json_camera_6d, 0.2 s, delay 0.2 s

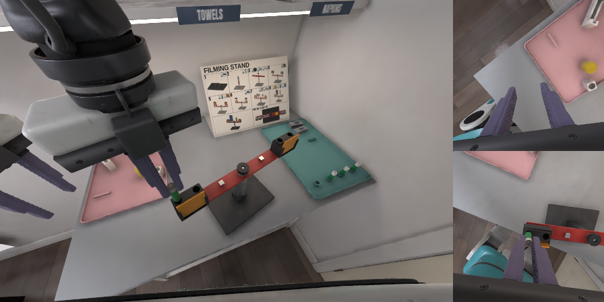R -95 58 257, 0 67 74, 82 -42 38, 13. L -352 99 310, 0 67 74, 14 -74 66, 45. Base. Head -3 48. Camera 1353, 0 -67 -74
{"right": {"position": [-0.095, 0.058, 0.257], "rotation": [-0.569, -0.610, 0.552, 0.823, -0.420, 0.383], "gripper": 0.013}, "left": {"position": [-0.352, 0.099, 0.310], "rotation": [-0.991, -0.100, 0.091, 0.135, -0.736, 0.663], "gripper": 0.045}, "base": [0.000, 0.000, 0.000], "head": [-0.051, 0.838]}

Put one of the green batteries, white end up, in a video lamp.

{"right": {"position": [-0.095, 0.064, 0.261], "rotation": [-0.568, -0.610, 0.552, 0.823, -0.420, 0.383], "gripper": 0.008}, "left": {"position": [-0.352, 0.099, 0.310], "rotation": [-0.991, -0.100, 0.091, 0.135, -0.736, 0.663], "gripper": 0.045}, "base": [0.000, 0.000, 0.000], "head": [-0.052, 0.838]}
